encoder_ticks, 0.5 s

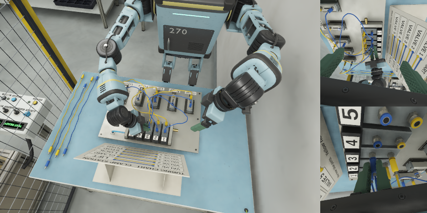R joints 93 22 -89 48 117 -77 -92, 586 -137 85, -21 50 -84, -93 -36 1, 11. L joints 117 10 -81 41 109 -96 -70, 618 75 345, -9 -37 -93, 97 -25 1, 110. Torso joints 474. Base. Camera 943 -26 911, -51 -7 -86, -15 99 1
3106,2298,1036,2592,3375,1167,1000,11,3376,2161,1124,2509,3292,955,1251,110,474,0,0,2048

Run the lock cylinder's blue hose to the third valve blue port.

3110,2300,1031,2601,3368,1170,1015,28,3374,2161,1124,2508,3292,956,1251,110,474,0,0,2048
